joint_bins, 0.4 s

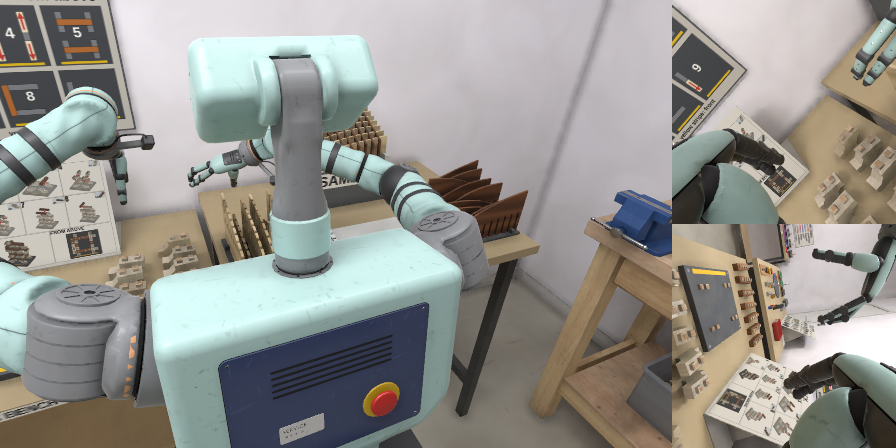R joints 80 40 -51 82 104 -51 -41, 624 17 206, 55 27 -79, -10 96 25, 81, tips 13 -10 103, 18 89 104, 3 90 105. L joints 82 66 -43 110 105 -114 94, 537 203 263, 0 0 -100, -100 0 0, 81, tips 13 10 103, 18 -89 104, 3 -89 105. Torso joints 230. Base. Camera -317 132 658, 77 -36 -52, -40 -92 4

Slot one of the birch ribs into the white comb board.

142 115 136 101 177 40 186 255 128 128 128 128 128 128 128 128 128 127 128 128 128 127 129 128 255 128 128 128 128 128 128 128 128 128 129 128 128 128
